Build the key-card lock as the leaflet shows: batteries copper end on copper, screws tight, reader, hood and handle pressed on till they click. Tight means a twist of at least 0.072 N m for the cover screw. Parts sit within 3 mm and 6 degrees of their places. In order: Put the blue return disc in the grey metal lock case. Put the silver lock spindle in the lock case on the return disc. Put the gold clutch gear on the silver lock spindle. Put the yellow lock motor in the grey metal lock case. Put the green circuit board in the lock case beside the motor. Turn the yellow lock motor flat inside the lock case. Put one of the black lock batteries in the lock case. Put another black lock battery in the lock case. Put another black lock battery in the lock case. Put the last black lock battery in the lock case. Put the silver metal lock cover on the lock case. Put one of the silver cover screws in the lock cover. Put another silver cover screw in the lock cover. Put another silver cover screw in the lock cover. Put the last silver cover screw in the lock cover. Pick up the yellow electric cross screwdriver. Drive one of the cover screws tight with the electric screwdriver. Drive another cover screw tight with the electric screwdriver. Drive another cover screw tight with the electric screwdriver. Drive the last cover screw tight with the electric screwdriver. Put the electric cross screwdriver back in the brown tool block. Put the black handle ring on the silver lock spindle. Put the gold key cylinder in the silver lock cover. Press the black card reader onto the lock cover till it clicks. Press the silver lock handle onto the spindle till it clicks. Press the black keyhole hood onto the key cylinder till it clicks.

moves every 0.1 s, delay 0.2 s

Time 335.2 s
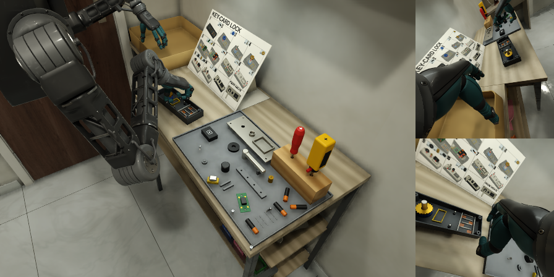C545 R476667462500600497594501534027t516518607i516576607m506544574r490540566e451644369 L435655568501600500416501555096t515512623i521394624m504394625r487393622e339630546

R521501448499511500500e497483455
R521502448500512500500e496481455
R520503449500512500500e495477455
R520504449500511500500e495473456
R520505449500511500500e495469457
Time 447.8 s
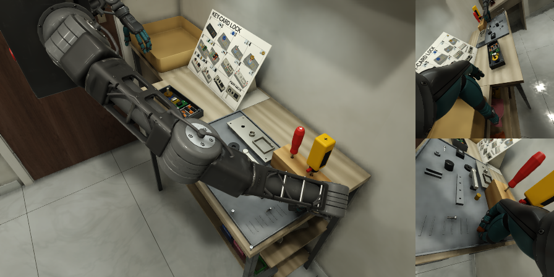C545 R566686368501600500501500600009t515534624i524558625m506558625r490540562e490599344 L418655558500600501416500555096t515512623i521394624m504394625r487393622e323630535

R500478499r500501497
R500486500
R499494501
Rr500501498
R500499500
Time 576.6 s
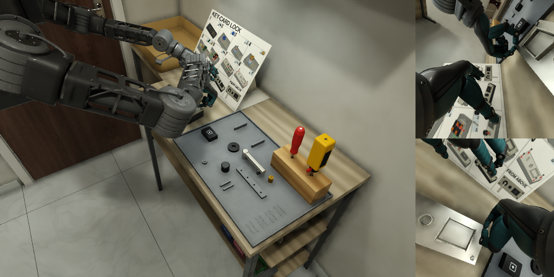C545 R492684480466592481575539554000t517535606i519553608m506544564r490542557e477611387 L495670521550584522428526565096t515512623i521394624m504394625r487393622e369619544

hold
hold
Rt500502499i500498499
Rt501500500i500499500
Rt500498500i500502500
Rt500495501i500505500
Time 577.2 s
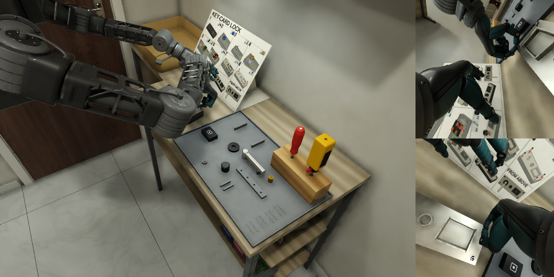C545 R492684480466592481575539554000t517535606i519553608m506544564r490542557e477611387 L495670521550584522428526565096t515512623i521394624m504394625r487393622e369619544

Rt500492500i499512499m500500502r500499502
Rt500497500i499509500m500499506r500499505
Rm500499507r500498506
Rm500500506r500499505
R500495500m500500504r500499504
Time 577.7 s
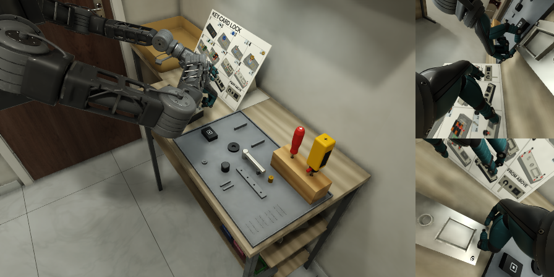C545 R492684480466592481575539554010t517528606i518564608m506543568r490541561e477611387 L495670521550584522428526565096t515512623i521394624m504394625r487393622e369619544

R500485500
R500480500
R500484500m500500501
R499491500
R500496500
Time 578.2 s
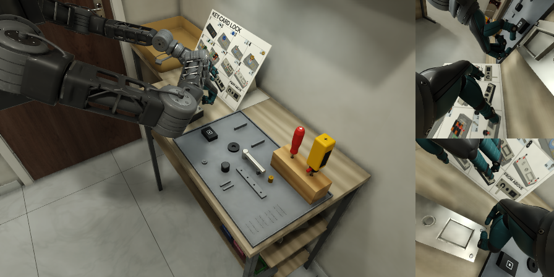C545 R492678480466592481575539554009t517529606i518565608m506543573r490540566e478609386 L495670521550584522428526565096t515512623i521394624m504394625r487393622e369619544

R500498500
hold
R500500500
hold
hold
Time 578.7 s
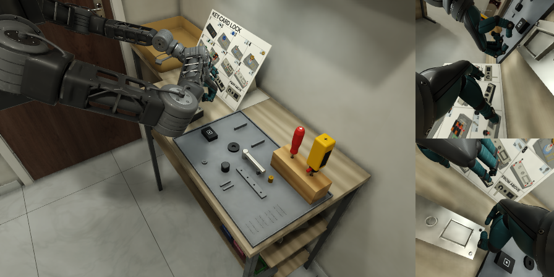C545 R492676480466592481575539554009t517529606i518565608m506543574r490540566e478609386 L495670521550584522428526565096t515512623i521394624m504394625r487393622e369619544

hold
R513490486499500497500e506490488 L483492510498499503500
R526479472498500495500e510483476 L466485521497499506500
R533474465497500493500e509481471 L458482527497499508500e465477527
R532475465497499493500e507483472 L457482526497499508500
R533475465497499493500 L457483527496499508500
R533476465497500493500 L457485527496499508500
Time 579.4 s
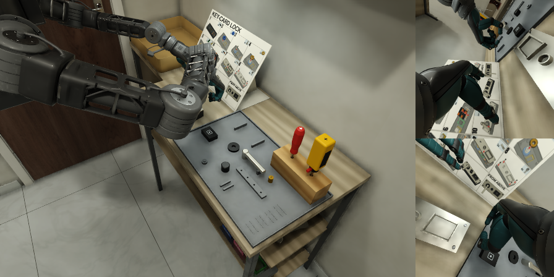C545 R503668469474594478578534553009t517529606i518565608m506543574r490540566e482601375 L482664529542589519425522563096t515512623i521394624m504394625r487393622e355612553

R532477465497500493500 L456487527496498509500
R533478465497500493500 L456489527496498509500
R533479464496500493500 L456490527496499508500
R533480464496500493500e499484477 L456492527496499508500
R534480464497500493500 L455494527496499509500
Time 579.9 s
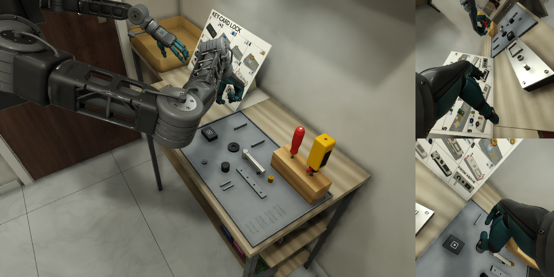C545 R521656450486595473581526552009t517529606i518565608m506543574r490540566e482594361 L458657543529595514421515559096t515512623i521394624m504394625r487393622e337601560

R534482464497500492500 L456496528496499509500
R534483464497499492500 L456498527496499508500
R534483464496499493500 L456499528496498508500
R535484463496500493500 L455501528495498508500
R535485463497500492500 L456502528495498508500
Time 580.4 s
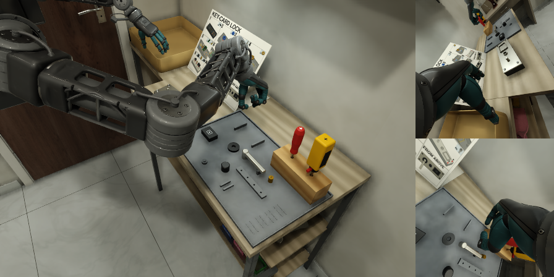C545 R541645428501594467584518551009t517529606i518565608m506543574r490540566e481588350 L432654558513599507418507557096t515512623i521394624m504394625r487393622e321589561

R535487462497500492500e496490485 L456504527496499508500
R535488462496500492500 L459505525496499508500
R536488462496500492500 L475503517
R536489462497499492500 L491501507
R536490462497499492500 L499500500500500501500
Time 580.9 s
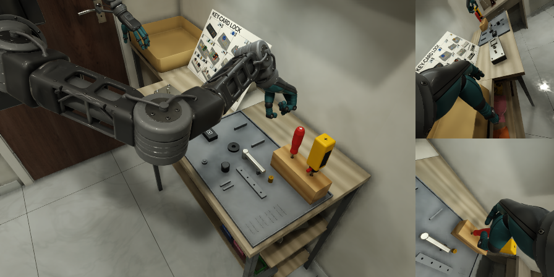C545 R560638408513591461586509550009t517529606i518565608m506543574r490540566e478584342 L411656570501600500416501554096t515512623i521394624m504394625r487393622e311581559

R534492463496500492500
R528494470497500493500
R521496478498500495500
R513497486499500497500
R507498492499500498500
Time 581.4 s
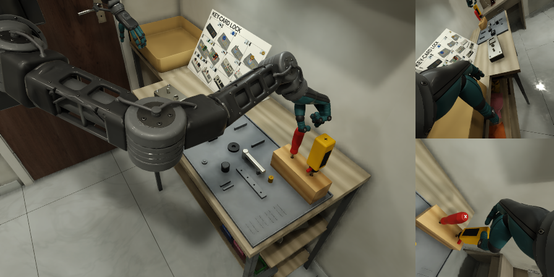C545 R575634392524587457586502551009t517529606i518565608m506543574r490540566e477583339 L410656571500600500416500554096t515512623i521394624m504394625r487393622e311581559

hold
hold
hold
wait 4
Rt500499501i499501502m500500501
Rt501493509i499509511m500501512r500499505
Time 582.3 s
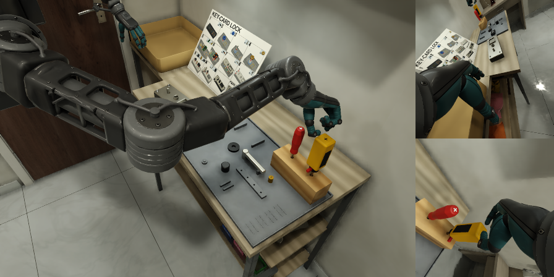C545 R578633389526586455586500551009t517529606i518565608m506543574r490540566e477583339 L410656570500600500416500554096t515512623i521394624m504394625r487393622e311581559

Rt501479517i497524517m499510532r499502526
Rt500470516i501535512m497538546r498529551
Rt498469507i502527504m498559536r498557548
Ri505514499m499551516r499557526
Rt498490498i504505499r500533505
Rr500516498
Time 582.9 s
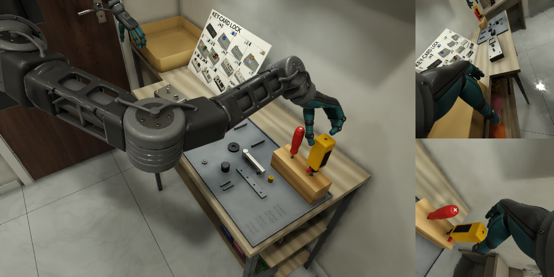C545 R578633389526586455586500551087t517494625i518603625m503590626r488580623e477583339 L410656570500600500416500554096t515512623i521394624m504394625r487393622e311581559

Rm500503500r500509498
R500503500t499511501i500488501m500488500r499493498
R500508500t499511501m500488500
R500512500t500513500i500487500m500489499r500489500e500501501
R500513500t500503500i500499500m501500500e501501502
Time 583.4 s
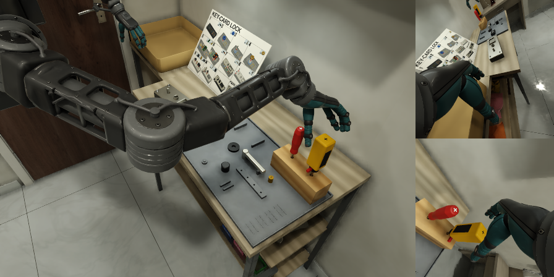C545 R578635389526586455586500551083t515498625i521595626m504596625r487596621e477583339 L410656570500600500416500554096t515512623i521394624m504394625r487393622e311581559

R500514500t501516501i500492501m500495500r500495500e501501502
R500515499t500506500i500497500m500498500
R500516499t501518499i500490500m500494500
R500518500t499495499i500501499m500497500
R500515501
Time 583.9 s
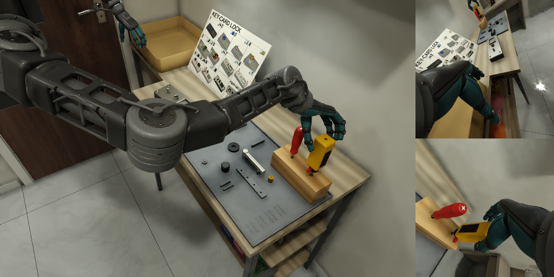C545 R578641389526586455586500550063t515511625i521587626m504591625r487589621e477584340 L410656570500600500416500554096t515512623i521394624m504394625r487393622e311581559

R500508500
R500503500t500496500i500501500
hold
R500500500
Rt500505500i500494500m500495500r500495500
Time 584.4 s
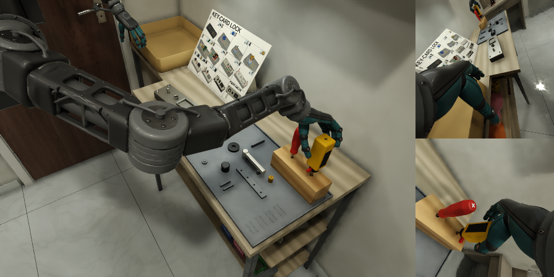C545 R578647389526586455586500550067t515506624i521588625m504588625r487589621e477586341 L410656570500600500416500554096t515512623i521394624m504394625r487393622e311581559

hold
Rt500505500i500495500m500495500r500495500
Rt500505500i500495500m500495500r500495500
Ri500495500m500495500r500495500
Rt500504500i500495500m500495500r500495500
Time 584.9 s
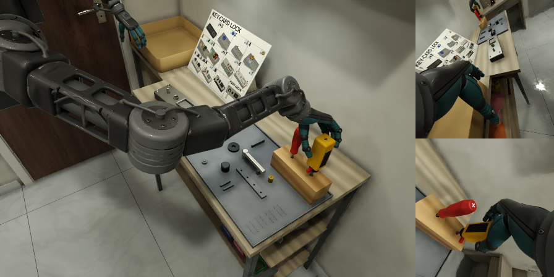C545 R578647389526586455586500551055t515511624i521581625m504582625r487582621e477586341 L410656570500600500416500554096t515512623i521394624m504394625r487393622e311581559

Rt500504500i500495500m500495500r500495500
Rt500504500i500495500m500495500r500495500
Rt500504500i500495500m500495500r500495500
Rt500504500i500495500m500495500r500495500
Rt500504500i500498500m500495500r500495500
